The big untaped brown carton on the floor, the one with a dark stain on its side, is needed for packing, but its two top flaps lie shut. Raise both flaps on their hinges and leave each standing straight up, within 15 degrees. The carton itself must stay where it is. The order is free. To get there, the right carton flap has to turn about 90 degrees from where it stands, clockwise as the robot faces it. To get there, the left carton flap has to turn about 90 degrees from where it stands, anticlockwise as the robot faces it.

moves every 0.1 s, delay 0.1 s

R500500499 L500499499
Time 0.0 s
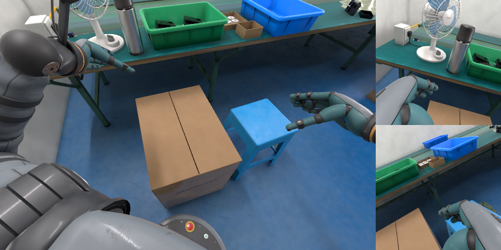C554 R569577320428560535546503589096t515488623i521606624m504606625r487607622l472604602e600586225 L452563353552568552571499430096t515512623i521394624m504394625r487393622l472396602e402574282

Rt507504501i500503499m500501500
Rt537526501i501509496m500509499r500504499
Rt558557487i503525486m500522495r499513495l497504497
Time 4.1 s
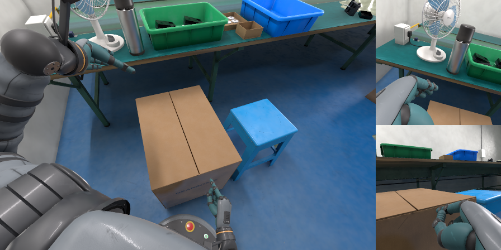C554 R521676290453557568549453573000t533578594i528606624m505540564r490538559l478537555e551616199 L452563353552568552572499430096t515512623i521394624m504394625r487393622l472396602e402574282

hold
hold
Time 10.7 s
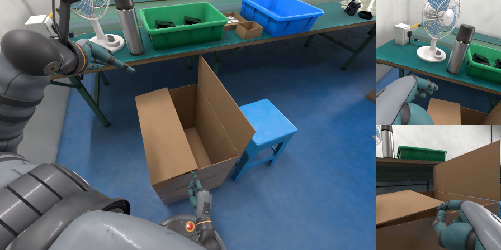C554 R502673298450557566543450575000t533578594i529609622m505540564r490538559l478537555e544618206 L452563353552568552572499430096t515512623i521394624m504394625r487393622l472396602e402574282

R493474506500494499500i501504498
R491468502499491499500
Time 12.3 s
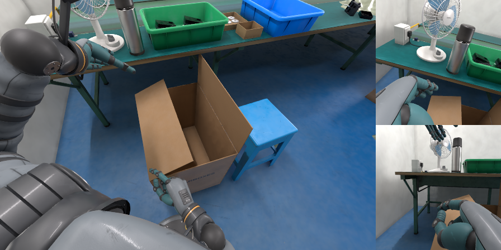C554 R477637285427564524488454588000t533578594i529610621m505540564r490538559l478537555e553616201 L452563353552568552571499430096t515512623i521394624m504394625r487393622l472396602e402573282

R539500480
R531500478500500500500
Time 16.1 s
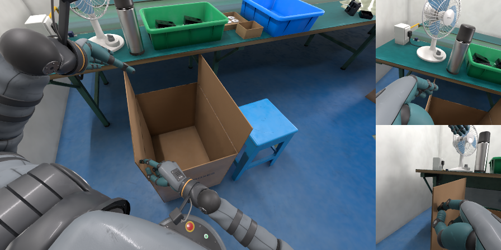C554 R468637295427568506464454582000t533578594i529610621m505540564r490538559l478537555e565612233 L452563353552568552572499430096t515512623i521394624m504394625r487393622l472396602e402573282

R539502506503502496500
R548506510504503494500i500500501
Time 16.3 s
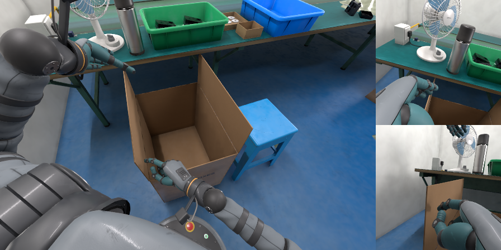C554 R475637297429570508464454581000t533578594i529610621m505540564r490538559l478537555e569611233 L452563353552568552572499430096t515512623i521394624m504394625r487393622l472396602e402573282

R549510513505503494500
R547514516505503494500
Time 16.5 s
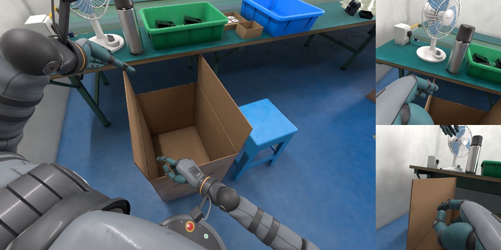C554 R486639299433573513464453580000t533578594i529611621m505540564r490538559l478537555e576607233 L452563353552568552571499430096t515512623i521394624m504394625r487393622l472396602e402573282

R545518519504503494500
R541521520504503494500
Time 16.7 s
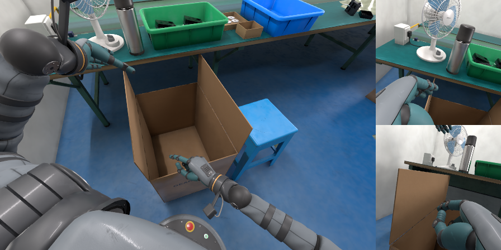C554 R496643304437575517463451579000t533578594i529610622m505540564r490538559l478537555e582602234 L452563353552568552571499430096t515512623i521394624m504394625r487393622l472396602e402573282

R534520518504503495500
R525516514503502496500
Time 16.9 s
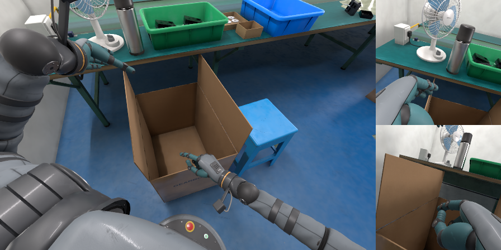C554 R505648308440577521463451579000t533578594i529610622m505540564r490538559l478537555e586598237 L452563353552568552572499430096t515512623i521394624m504394625r487393622l472396602e402574282

R513509508
R503502502500500499500
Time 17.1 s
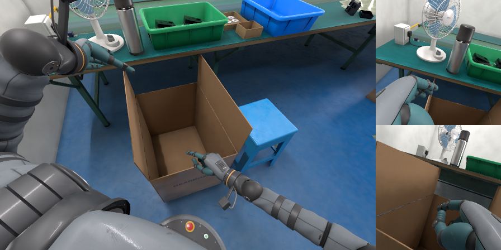C554 R510651311442579523463450578000t533578594i529610622m505540564r490538559l478537555e587595240 L452563353552568552572499430096t515512623i521394624m504394625r487393622l472396602e402574282

hold
hold
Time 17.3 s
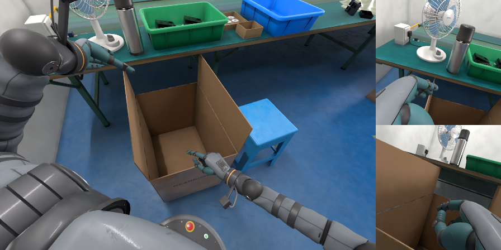C554 R510651312443579522462450578000t533578594i529610622m505540564r490538559l478537555e587595241 L452563353552568552572499430096t515512623i521394624m504394625r487393622l472396602e402574282

hold
Rt499494508i498499500m500499504r500500501
Rt497473524i496498502m500501526r500495511l501498503
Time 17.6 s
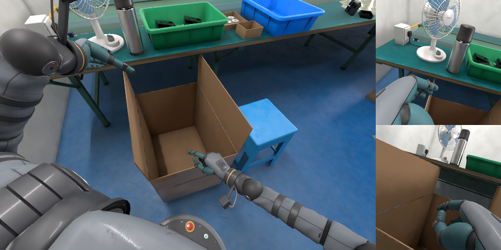C554 R510651312443579522462450578000t533578594i529610622m505540564r490538559l478537555e587595241 L452563353552568552572499430096t515512623i521394624m504394625r487393622l472396602e402574282

Rt490436532i494497502m499526553r498509546l501498527
Rt487424522i494496502m499559555r498541562l498521550
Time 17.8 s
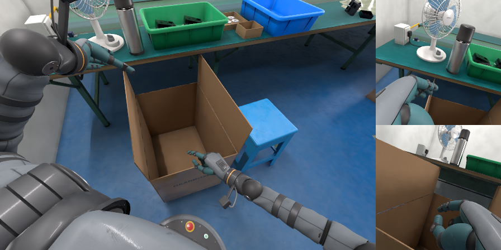C554 R510651312443579522462450578000t532564609i526610622m505538578r491534565l479536556e587595241 L452563353552568552572499430096t515512623i521394624m504394625r487393622l472396602e402574282

Rt487441508m499558536r496569549l491558547
Rt490464497r497558521l492564524
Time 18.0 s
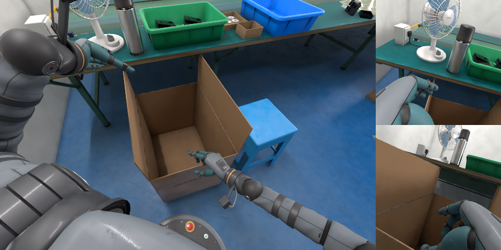C554 R510651311443579522462451578061t523513627i522605625m504575622r488555614l477542594e587595241 L452563353552568552572499430096t515512623i521394624m504394625r487393622l472396602e402574282

Rt494484497m500519500r500530501l497548499
Rt497491498m500511499r501514498l501517495
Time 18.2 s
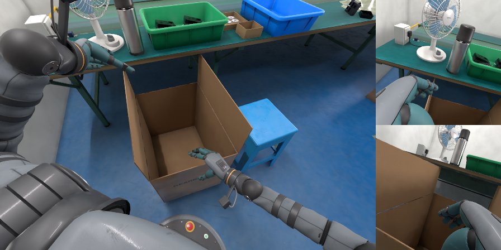C554 R510651311443579522462451578091t517494625i521603625m504597626r487597624l471591608e587595241 L452563353552568552572499430096t515512623i521394624m504394625r487393622l472396602e402574282

Rl501507497
Rl500504498
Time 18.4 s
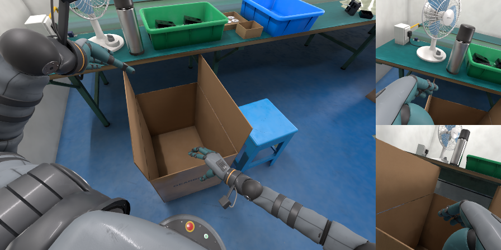C554 R510651312443579522462450578096t515489623i521603625m504605625r487603622l472601604e587595241 L452563353552568552572499430096t515512623i521394624m504394625r487393622l472396602e402574282

R501503499
R502514500
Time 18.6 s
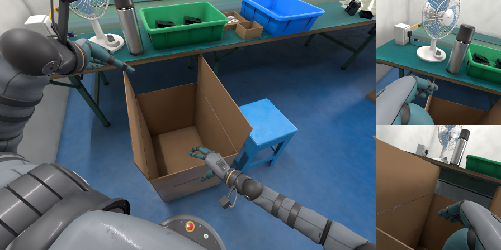C554 R510651312443579522462450578096t515488623i521603625m504606625r488606622l472603603e587595241 L452563353552568552572499430096t515512623i521394624m504394625r487393622l472396602e402574282

R504527502501501500500
R506538503
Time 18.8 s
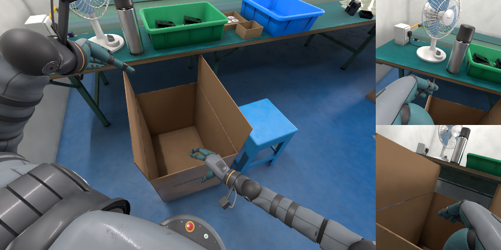C554 R510655312443579523462450578096t515488623i521603625m504607625r488607622l472604602e586595242 L452563353552568552572499430096t515512623i521394624m504394625r487393622l472396602e402574282

R507544503
R507539501
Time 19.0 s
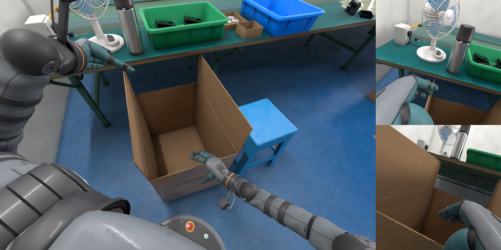C554 R512665313443579523463450578096t515488623i521603625m504607625r488607622l472604602e582598244 L452563353552568552572499430096t515512623i521394624m504394625r487393622l472396602e402574282

R507530498
R506520495
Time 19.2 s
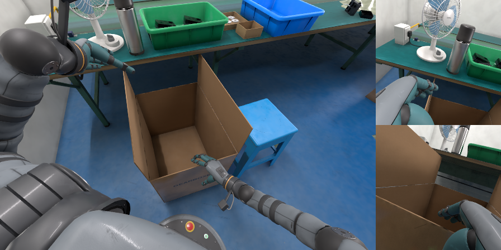C554 R513673313443578523463450578096t515488623i521603625m504607625r488607622l472604602e577600247 L452563353552568552572499430096t515512623i521394624m504394625r487393622l472396602e402574282

R504512491
R504505489
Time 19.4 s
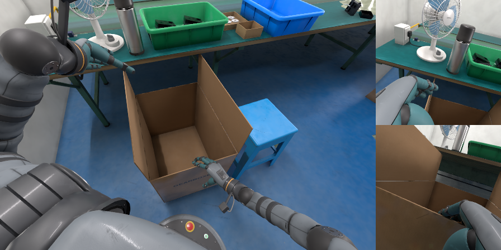C554 R514677312442578524463449578096t515488623i521604625m504607625r488607622l472605602e573602247 L452563353552568552572499430096t515512623i521394624m504394625r487393622l472396602e402574282

R506503485
R507503481
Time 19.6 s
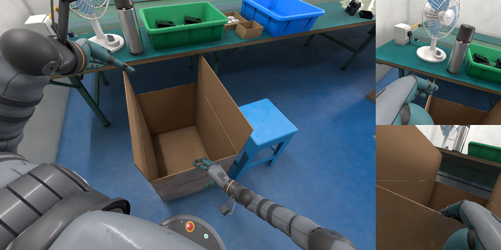C554 R515677310443578524463449578096t515488623i521605624m504607625r488607622l472606601e574602246 L452563353552568552572499430096t515512623i521394624m504394625r487393622l472396602e402574282

R507503480i500501500l500498501
R506503480
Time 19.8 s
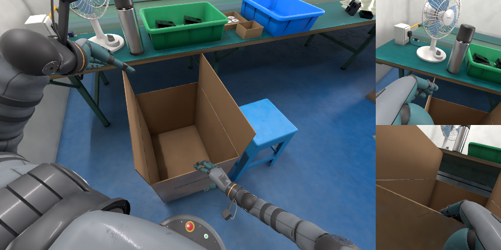C554 R516677306443579524463449578096t515488623i521606624m504607625r488607622l472606601e576602244 L452563353552568552572499430096t515512623i521394624m504394625r487393622l472396602e402574282

R506502482499500500500
R505501486l500497502
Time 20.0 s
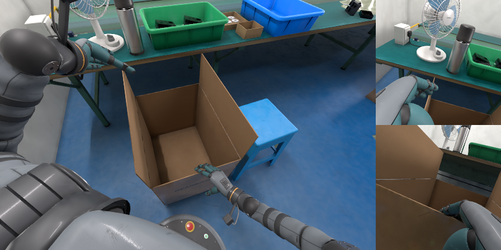C554 R517677303443579523463450578096t515488623i521607624m504607625r488607622l472606601e578602241 L452563353552568552571499430096t515512623i521394624m504394625r487393622l472396602e402574282

R504500490
R502494495l500497502
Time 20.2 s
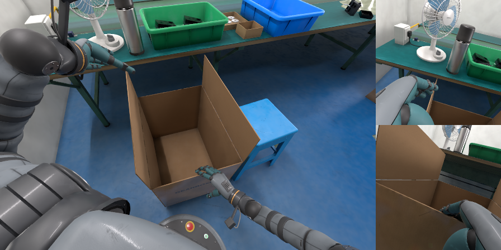C554 R518677301443579523462450578096t515488623i521608624m504607625r488607622l472606601e580602239 L452563353552568552571499430096t515512623i521394624m504394625r487393622l472396602e402574282

R501486499i500498501
R503472498
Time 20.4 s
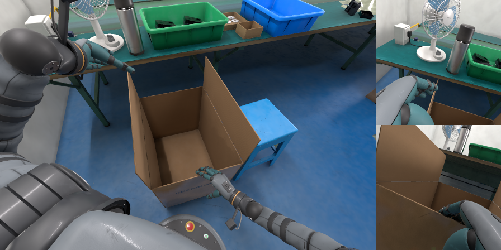C554 R518675300443579523462450578096t515488623i521607624m504607625r488607622l472604603e581601238 L452563353552568552571499430096t515512623i521394624m504394625r487393622l472396602e402574282

R505460494l500501500
R510456487l500502499
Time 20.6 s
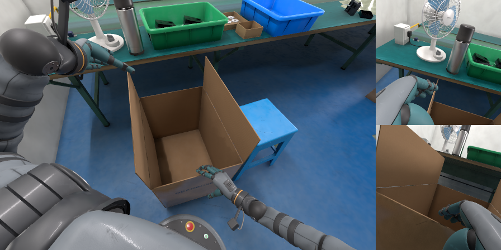C554 R519668299443579523463450578096t515488623i521606624m504607625r488607622l472603603e586599236 L452563353552568552572499430096t515512623i521394624m504394625r487393622l472396602e402574282

R514456478
R518459472i500501500
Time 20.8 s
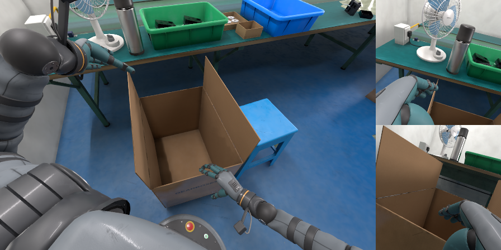C554 R521658296443579523463450578096t515488623i521605624m504607625r488607622l472603603e592594231 L452563353552568552572499430096t515512623i521394624m504394625r487393622l472396602e402574282

R519464469
R516473473
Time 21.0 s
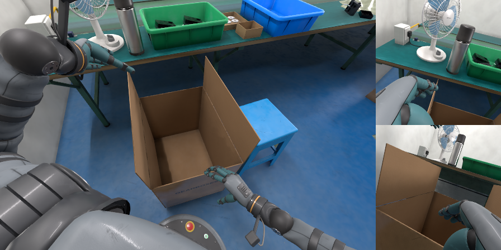C554 R526649290444579523463450578096t515488623i521605624m504607625r488607622l472604602e599588223 L452563353552568552572499430096t515512623i521394624m504394625r487393622l472396602e402574282

R512482479
R506491489
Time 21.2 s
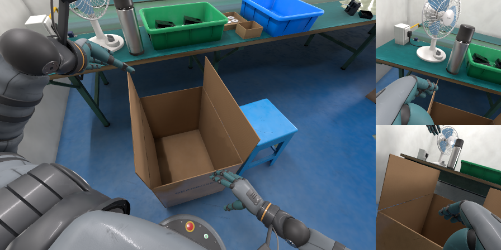C554 R529644284443579523463450578096t515488623i521606624m504607625r488607622l472604602e603582217 L452563353552568552572499430096t515512623i521394624m504394625r487393622l472396602e402574282

hold
hold
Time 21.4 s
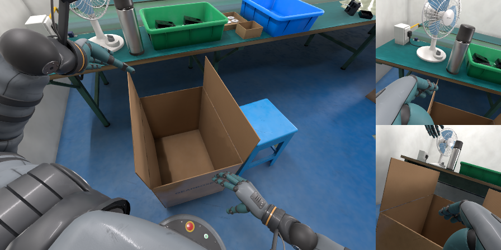C554 R530643283443579523463450578096t515488623i521606624m504607625r488607622l472604602e604580215 L452563353552568552572499430096t515512623i521394624m504394625r487393622l472396602e402574282

R500500499
hold
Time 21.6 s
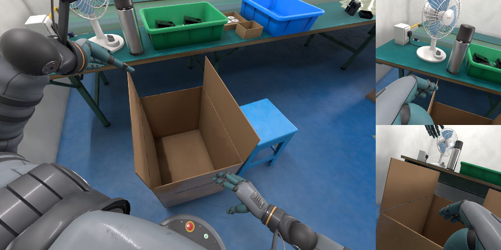C554 R530643283443579523463450578096t515488623i521606624m504607625r488607622l472604602e604580215 L452563353552568552572499430096t515512623i521394624m504394625r487393622l472396602e402574282

hold
hold
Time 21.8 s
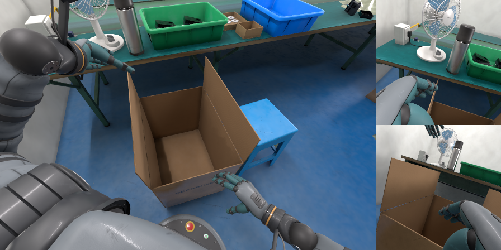C554 R530643283443579523463450578096t515488623i521606624m504607625r488607622l472604602e604580215 L452563353552568552572499430096t515512623i521394624m504394625r487393622l472396602e402574282

hold
hold
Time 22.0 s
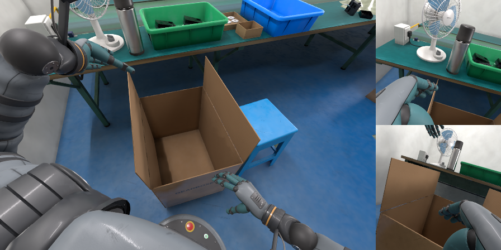C554 R530643283443579523463450578096t515488623i521606624m504607625r488607622l472604602e604580215 L452563353552568552572499430096t515512623i521394624m504394625r487393622l472396602e402574282

hold
hold
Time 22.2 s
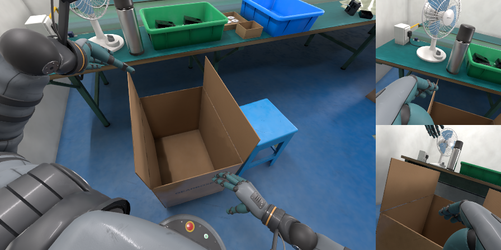C554 R530643283443579523463450578096t515488623i521606624m504607625r488607622l472604602e604580215 L452563353552568552572499430096t515512623i521394624m504394625r487393622l472396602e402574282

done
